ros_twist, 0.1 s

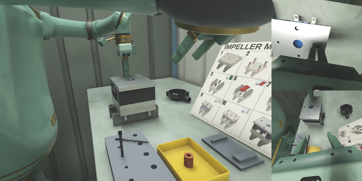R 511 -117 248, -23 67 -71, 95 32 0, 70. L 417 180 170, 0 1 -100, 10 99 0, 9. Base. Camera 265 -479 287, 26 92 -27, 95 -29 -7

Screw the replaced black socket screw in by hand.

right_twist: {linear: {x: 0.000, y: 0.000, z: 0.000}, angular: {x: 0.00, y: 0.00, z: 0.00}}
right_gripper: {position: 0.070}
left_twist: {linear: {x: 0.000, y: 0.000, z: 0.000}, angular: {x: -0.02, y: -0.01, z: -1.95}}
left_gripper: {position: 0.000}
cmd_vel: {linear: {x: 0.000, y: 0.000}, angular: {z: 0.00}}
